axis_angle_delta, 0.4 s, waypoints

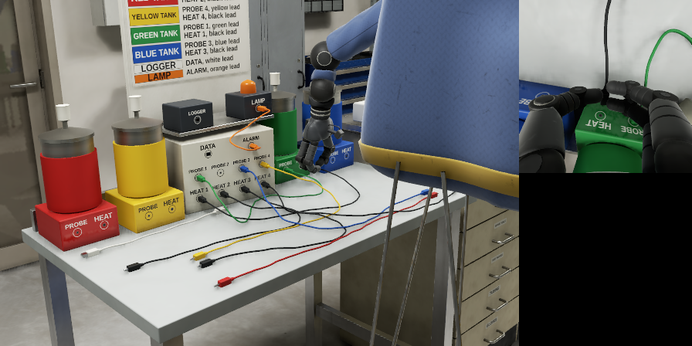R 769 -610 45, 18 -11 -98, 9 99 -10, 4, tips 0 -15 159, 15 10 160, -15 13 161. Base. Camera -270 896 575, 62 -73 -28, -77 -64 -3

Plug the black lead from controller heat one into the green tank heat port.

position: 0.9 -0.1 -0.2; rotation: -0.27 -0.89 -0.36 0.2; gripper: 0.0; thumb: 0.0 0.7 -0.4; index: 0.0 -0.4 -0.3; middle: 0.0 -0.8 -0.4
base: 0.0 0.0 0.0
